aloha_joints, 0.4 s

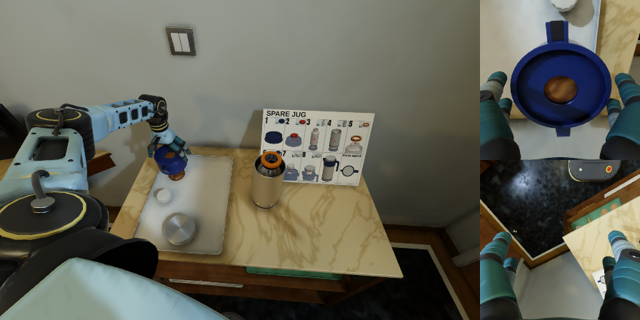R joints -8 116 22 124 118 -86 -50, 365 -302 419, 0 0 -100, 0 100 0, 112, tips 19 -66 131, 19 66 131, -19 66 131, -19 -66 131. L joints 62 71 -85 55 -85 67 99, 436 596 135, 0 0 -100, -45 89 0, 112, tips 18 72 127, 19 -70 128, -19 -72 127, -19 70 128. Torso joints 798. Base. Head 34 48. Camera 119 45 736, 55 37 -74, 56 -83 0
[1.083, 1.232, -1.487, 0.951, -1.475, 1.173, 1.726, 1.00, 0.018, 0.072, 0.127, 0.019, -0.070, 0.128, -0.019, -0.072, 0.127, -0.019, 0.070, 0.128, -0.135, 2.016, 0.376, 2.170, 2.059, -1.497, -0.874, 1.00, 0.019, -0.066, 0.131, 0.019, 0.066, 0.131, -0.019, 0.066, 0.131, -0.019, -0.066, 0.131, 0.798, 0.000, 0.000, 0.000, 0.594, 0.837]

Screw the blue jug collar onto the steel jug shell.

[1.071, 1.220, -1.489, 0.937, -1.471, 1.158, 1.722, 1.00, 0.018, 0.074, 0.127, 0.019, -0.073, 0.128, -0.019, -0.074, 0.127, -0.019, 0.073, 0.127, -0.135, 2.016, 0.376, 2.170, 2.059, -1.497, -0.874, 1.00, 0.019, -0.066, 0.131, 0.019, 0.066, 0.131, -0.019, 0.066, 0.131, -0.019, -0.066, 0.131, 0.798, 0.000, 0.000, 0.000, 0.594, 0.837]
